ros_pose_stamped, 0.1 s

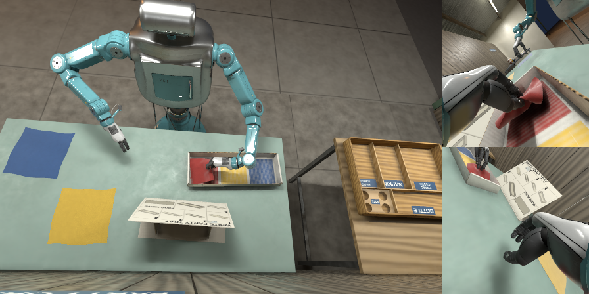R 404 -233 892, 14 10 -98, 81 56 17, 35, tips 15 22 124, 21 72 125, 4 72 125. L 483 214 855, 2 -50 -87, -5 86 -50, 1, tips 14 -35 125, 21 -50 125, 4 -51 125. Base. Camera 936 125 2076, -42 11 -90, -1 99 13
right_pose: {position: {x: 0.4038, y: -0.2326, z: 0.8916}, orientation: {x: 0.464, y: 0.881, z: 0.079, w: 0.038}}
right_gripper: {position: 0.0353}
right_thumb: {thumb_x: 0.0149, thumb_y: 0.0217, thumb_z: 0.1241}
right_index: {index_x: 0.0211, index_y: 0.0719, index_z: 0.1252}
right_middle: {middle_x: 0.0038, middle_y: 0.0721, middle_z: 0.1250}
left_pose: {position: {x: 0.4825, y: 0.2138, z: 0.8554}, orientation: {x: -0.025, y: 0.965, z: -0.259, w: 0.006}}
left_gripper: {position: 0.0007}
left_thumb: {thumb_x: 0.0140, thumb_y: -0.0346, thumb_z: 0.1249}
left_index: {index_x: 0.0211, index_y: -0.0498, index_z: 0.1255}
left_middle: {middle_x: 0.0037, middle_y: -0.0508, middle_z: 0.1251}
base: {forward: 0.0000, left: 0.0000, turn_left: 0.000}

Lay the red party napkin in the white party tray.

right_pose: {position: {x: 0.4040, y: -0.2325, z: 0.8915}, orientation: {x: 0.464, y: 0.881, z: 0.079, w: 0.038}}
right_thumb: {thumb_x: 0.0154, thumb_y: 0.0209, thumb_z: 0.1242}
right_index: {index_x: 0.0210, index_y: 0.0711, index_z: 0.1260}
right_middle: {middle_x: 0.0038, middle_y: 0.0722, middle_z: 0.1250}
left_pose: {position: {x: 0.4826, y: 0.2230, z: 0.8492}, orientation: {x: -0.025, y: 0.966, z: -0.258, w: 0.006}}
left_gripper: {position: 0.0000}
left_thumb: {thumb_x: 0.0154, thumb_y: -0.0460, thumb_z: 0.1214}
left_index: {index_x: 0.0204, index_y: -0.0438, index_z: 0.1230}
left_middle: {middle_x: 0.0040, middle_y: -0.0490, middle_z: 0.1239}
